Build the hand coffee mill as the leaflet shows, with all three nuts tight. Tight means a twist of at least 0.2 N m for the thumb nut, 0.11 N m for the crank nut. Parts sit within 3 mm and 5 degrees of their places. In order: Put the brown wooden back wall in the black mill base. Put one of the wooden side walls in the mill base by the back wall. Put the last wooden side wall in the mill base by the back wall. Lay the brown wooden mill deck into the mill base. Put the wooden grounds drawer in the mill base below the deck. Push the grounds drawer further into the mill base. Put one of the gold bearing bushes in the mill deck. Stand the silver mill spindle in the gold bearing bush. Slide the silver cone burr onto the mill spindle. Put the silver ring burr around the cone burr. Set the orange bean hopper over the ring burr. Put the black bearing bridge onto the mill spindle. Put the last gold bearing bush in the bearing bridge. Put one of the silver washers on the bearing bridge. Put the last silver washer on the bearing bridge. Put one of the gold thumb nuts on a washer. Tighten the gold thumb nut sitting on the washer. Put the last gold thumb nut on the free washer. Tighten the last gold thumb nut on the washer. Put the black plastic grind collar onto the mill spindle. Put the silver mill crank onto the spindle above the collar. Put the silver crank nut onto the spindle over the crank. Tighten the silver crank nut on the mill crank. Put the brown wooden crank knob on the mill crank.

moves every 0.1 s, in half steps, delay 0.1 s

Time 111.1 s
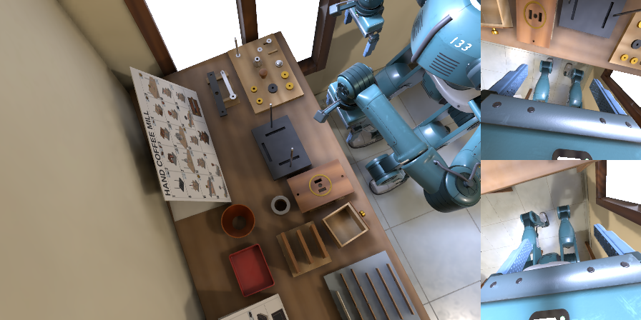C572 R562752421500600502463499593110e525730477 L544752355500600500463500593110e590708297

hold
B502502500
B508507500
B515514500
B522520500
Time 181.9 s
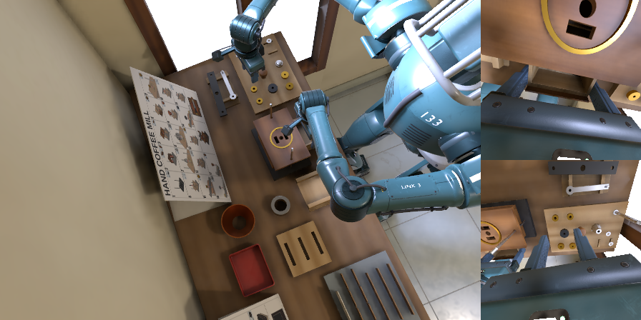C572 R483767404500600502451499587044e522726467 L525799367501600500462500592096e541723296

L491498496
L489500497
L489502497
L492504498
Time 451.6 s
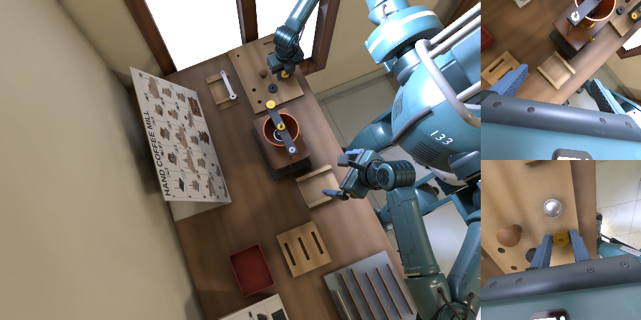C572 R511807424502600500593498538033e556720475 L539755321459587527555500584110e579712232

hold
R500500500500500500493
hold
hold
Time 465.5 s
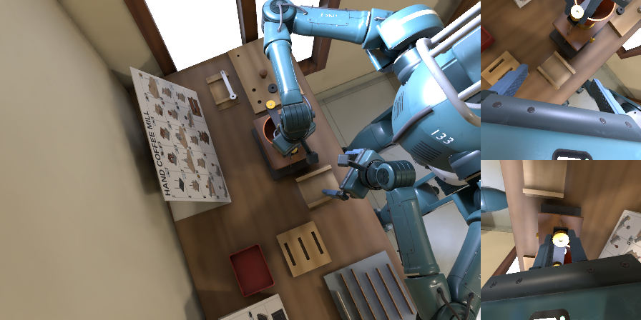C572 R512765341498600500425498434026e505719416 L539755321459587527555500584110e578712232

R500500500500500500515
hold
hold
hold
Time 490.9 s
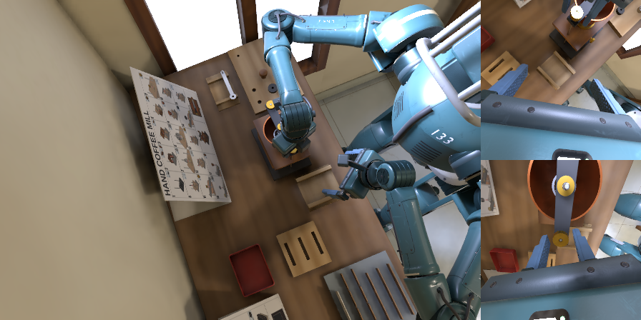C572 R513766342501600500576499565041e505728414 L539755321459587527555500584110e579712232

R500500500500500500500
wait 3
R500500500500500500497
hold
hold
R500500500500500500497
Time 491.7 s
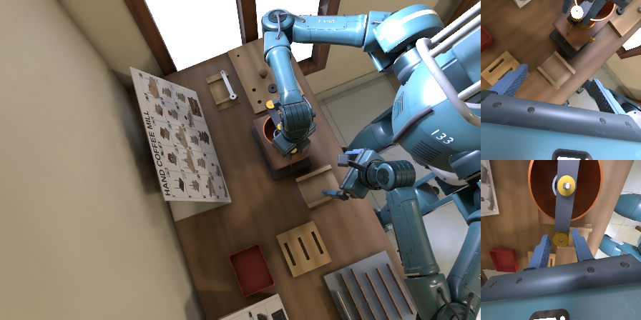C572 R513766342501600500576499566038e505728414 L539755321459587527555500584110e578712232

hold
R500500500500500500497
hold
R500500500500500500497
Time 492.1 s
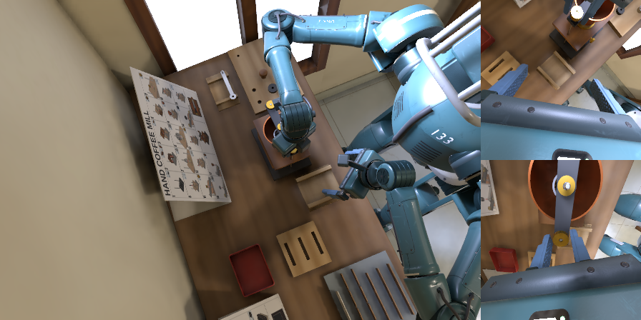C572 R513766342501600500576499566032e505728414 L539755321459587527555500584110e578712232

hold
R500500500500500500497
hold
R500500500500500500497
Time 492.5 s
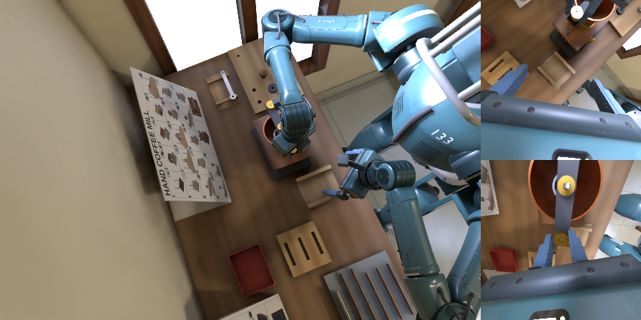C572 R513766342501600500576499566026e505728414 L539755321459587527555500584110e578712232

hold
R500500500500500500497
hold
hold
R500500500500500500497
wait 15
R500500500500508500500
R500500500500536500500
R500500500500564500500
R500500500500578500500
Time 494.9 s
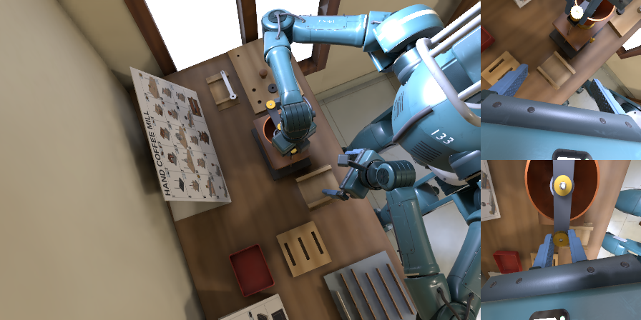C572 R513766342501600500583499556026e505728414 L539755321459587527555500584110e578712232

R500500500500580500500
R500500500500580500500
R500500500500578500500
R499500498498578501500
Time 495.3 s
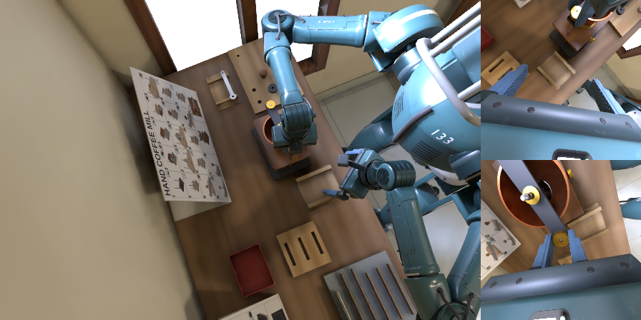C572 R513766341501600500600499500026e504728414 L539755321459587527555500584110e579712232

R499500498498580501500
R500500500500580500500
R500500500500580500500
R500500500500578500500
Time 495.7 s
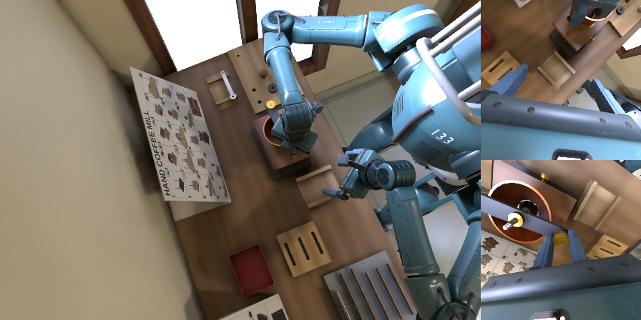C572 R513766341500600499583500444026e504729414 L539755321459587527555500584110e579712232

R500500500500578500500
R500500500500580500500
R500500500500580500500
R500500500498578501500
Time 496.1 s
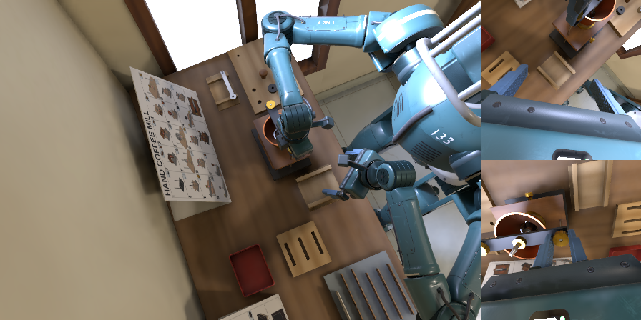C572 R512766341499600499537500407026e504729414 L539755321459587527555500584110e579712232

R500500500498578501500
R500500500500580500500
R500500500499580498500
R500500500499580498500
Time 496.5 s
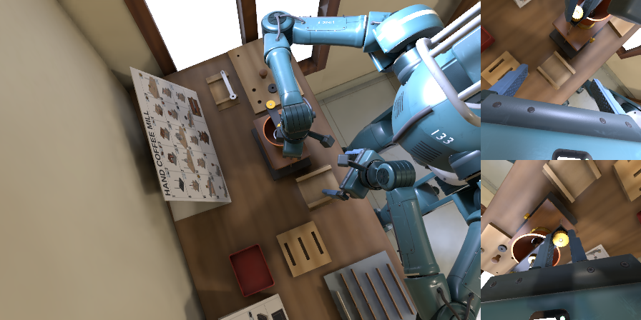C572 R512766341499600499478499402026e504729414 L539755321459587527555500584110e578712232

R500500500500578500500
R500500500500570500500
R500500500500542500500
R500500500500516500500
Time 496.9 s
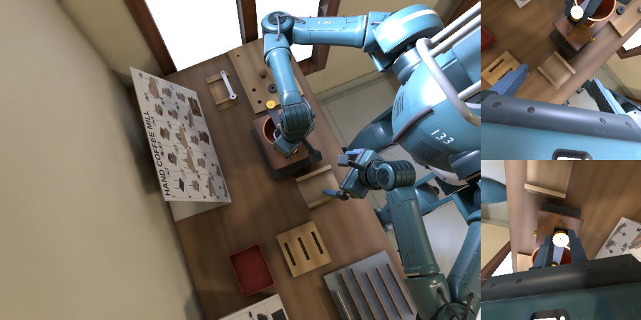C572 R512766341499600500429499430026e505729414 L539755321459587527555500584110e578712232

hold
hold
R500500500500500500515
hold
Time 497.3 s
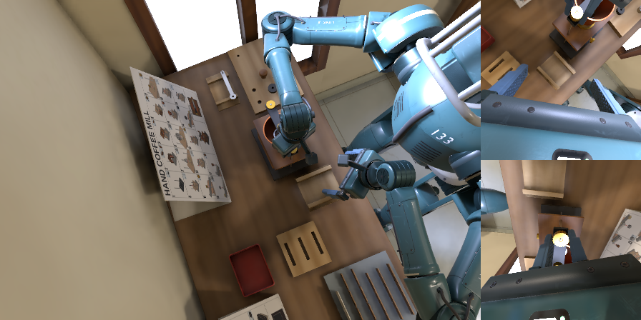C572 R512766341499600500424499435026e505729414 L539755321459587527555500584110e578712232

hold
hold
hold
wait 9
R500500500500494500500
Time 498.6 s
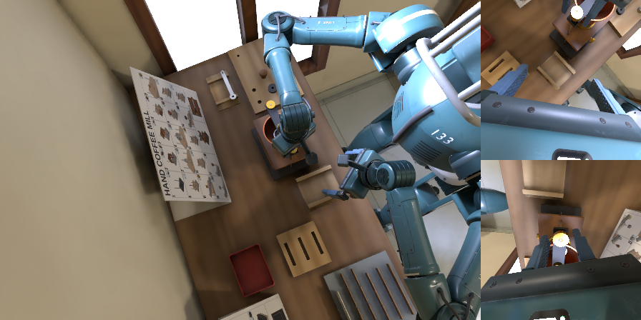C572 R512766341499600500424499435041e504729414 L539755321459587527555500584110e578712232

R500500500500472500500
R500500500500450500500
R500500500500440500500
R500500500500438500500
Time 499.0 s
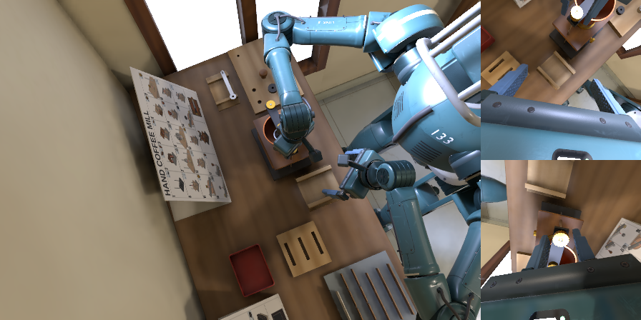C572 R512766341499600499438499421041e505729414 L539755321459587527555500584110e578712232

R500500500500438500500
R500500500500438500500
R500500500500440500500
R500500500500440500500
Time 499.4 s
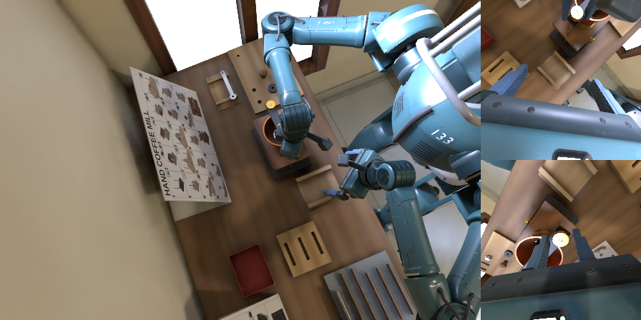C572 R512766341499600499481499402041e504730414 L539755321459587527555500584110e578712232

R500500500500438500500
R500500500500438500500
R500500500500440500500
R500500500500440500500
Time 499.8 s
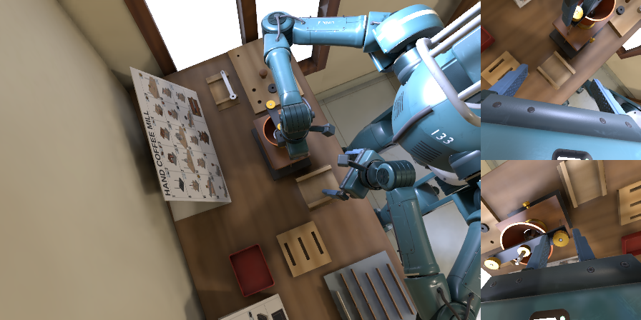C572 R512766341500600499527499404041e505730414 L539755321459587527555500584110e578712232

R500500500501438502500
R500500500501438502500
R498500501500440500500
R498500501500440500500
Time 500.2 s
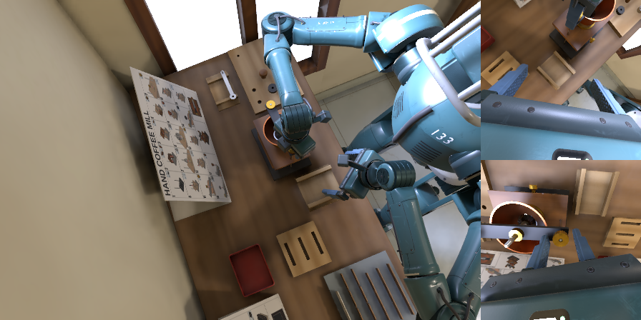C572 R513766341500600499567500426041e504729413 L539755321459587527555500584110e578712232

R500500500500438500500
R500500500500438500500
R500500500500440500500
R500500500500440500500
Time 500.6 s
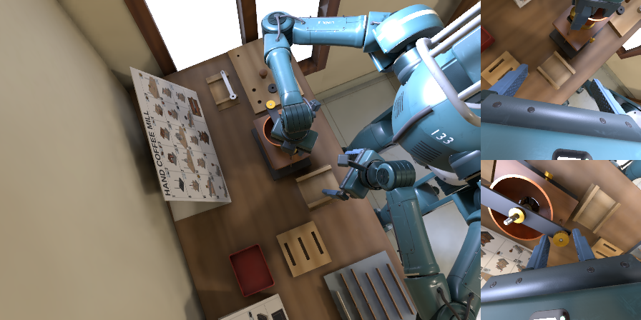C572 R513766341500600499593500464041e504729414 L539755321459587527555500584110e578712232

R500500500500438500500
R500500500500438500500
R500500500500440500500
R500500500500440500500
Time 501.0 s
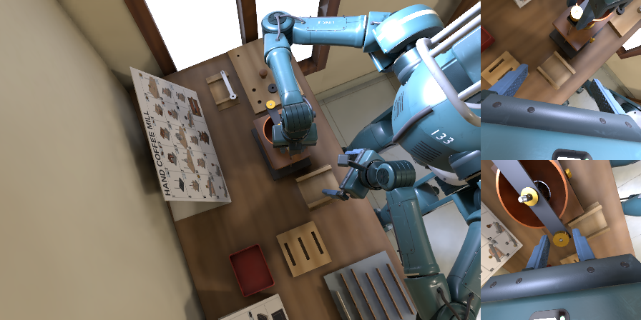C572 R513766341500600500600500510041e505730414 L539755321459587527555500584110e578712232

R500500500500438500500
R500500500500438500500
R500500500500446500500
R500500500500468500500
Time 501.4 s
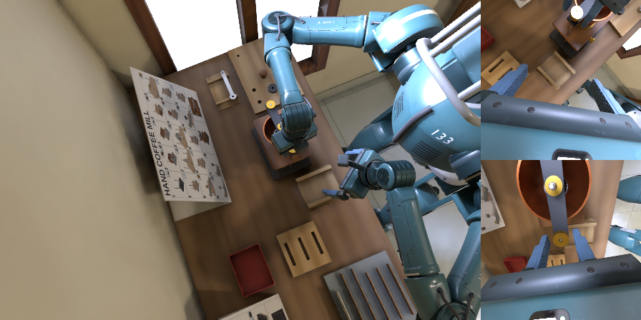C572 R513766342500600500585500553041e505730414 L539755321459587527555500584110e578712232

hold
hold
hold
hold
hold
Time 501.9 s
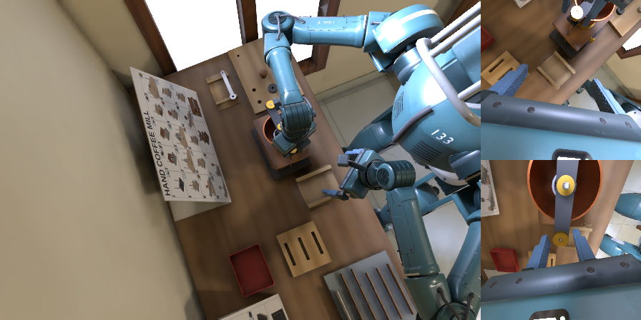C572 R513766342501600500576500565041e505730414 L539755321459587527555500584110e578712232

hold
R500500500500500500497
hold
R500500500500500500497
R500500500500500500497
R500500500500500500497
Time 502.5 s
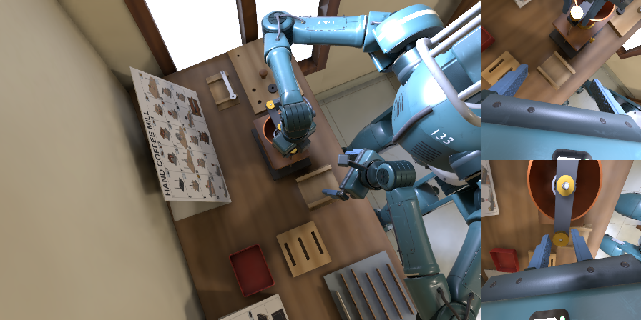C572 R513766342501600500576500565037e505730414 L539755321459587527555500584110e578712232

R500500500500500500497
R500500500500500500497
R500500500500500500497
R500500500500500500497
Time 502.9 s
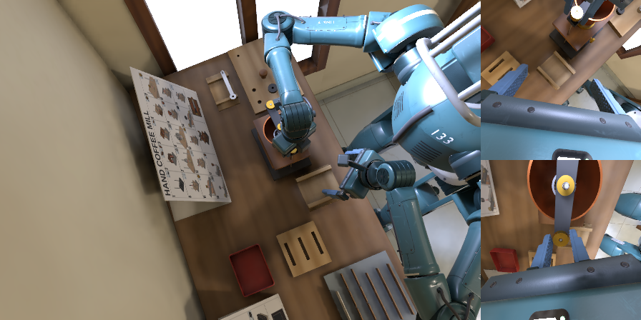C572 R513766342501600500576500565031e505730414 L539755321459587527555500584110e578712232

R500500500500500500497
R500500500500500500497
hold
R500500500500500500497
hold
R500500500500500500497
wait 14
R500500500500506500500
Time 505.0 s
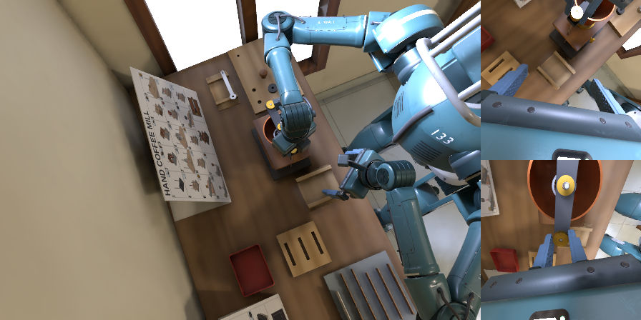C572 R513766342500600500576500565026e505730414 L539755321459587527555500584110e578712232

R500500500500536500500
R500500500500566500500
R500500500500578500500
R500500500500578500500
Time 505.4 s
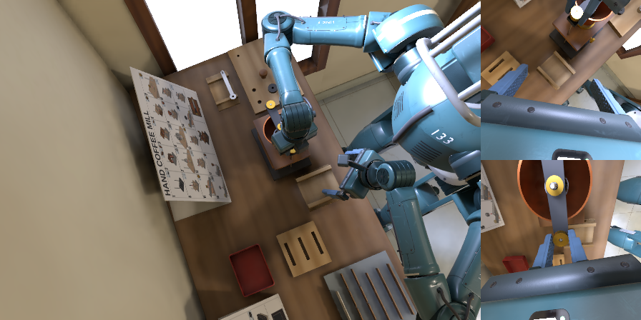C572 R513766342500600500590500543026e505730414 L539755321459587527555500584110e579712232

R500500500500578500500
R500500500499580498500
R500500500499580498500
R500500500500580500500
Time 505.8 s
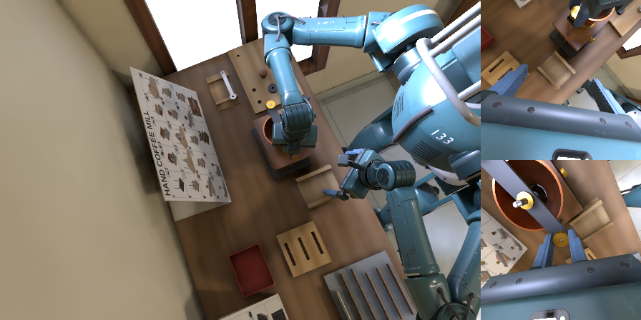C572 R513766341500600499599499485026e505730414 L539755321459587527555500584110e578712232

R500500500500578500500
R500500500500578500500
R500500500500580500500
R500500500500580500500
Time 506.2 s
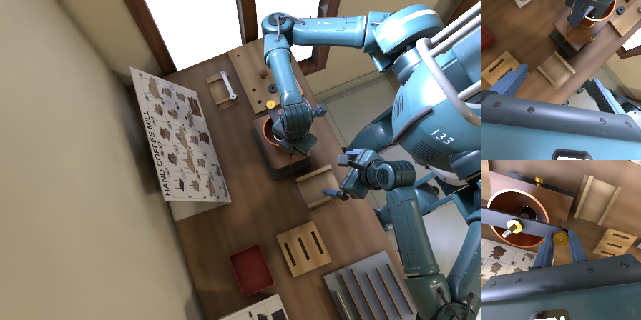C572 R513766341500600499574499432026e505730414 L539755321459587527555500584110e578712232

R500500500500580500500
R500500500500578500500
R500500500500578500500
R500500500500580500500
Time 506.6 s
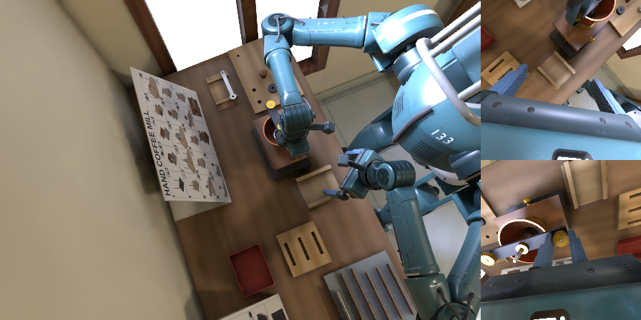C572 R512766341499600499522499403026e505731413 L539755321459587527555500584110e578712232

R500500500500580500500
R500500500500578500500
R500500500500578500500
R500500500500580500500
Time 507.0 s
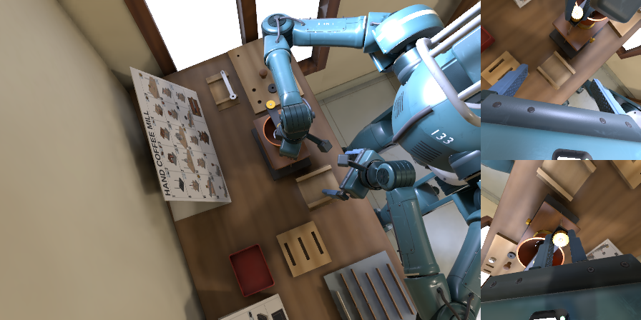C572 R512766341499600499463499407026e505731413 L539755321459587527555500584110e578712232

R500500500498572501500
R500500500498542501500
R500500500500514500500
hold
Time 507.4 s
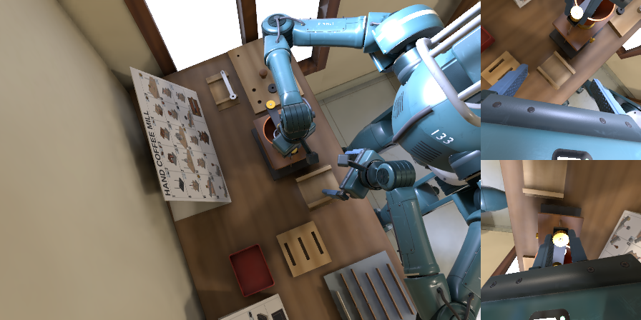C572 R512766341498600499425498434026e505731413 L539755321459587527555500584110e578712232

hold
R500500500500500500515
hold
hold
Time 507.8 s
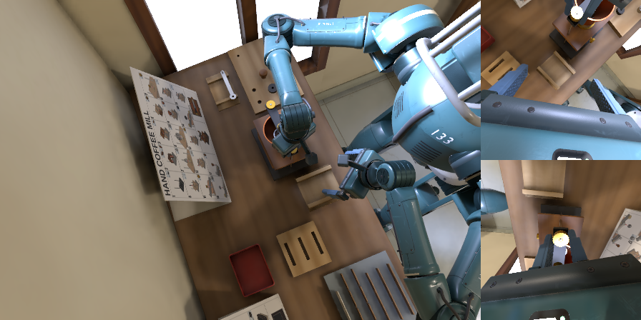C572 R512766341498600500424499435031e505731413 L539755321459587527555500584110e578712232

hold
hold
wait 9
R500500500500494500500
R500500500500472500500
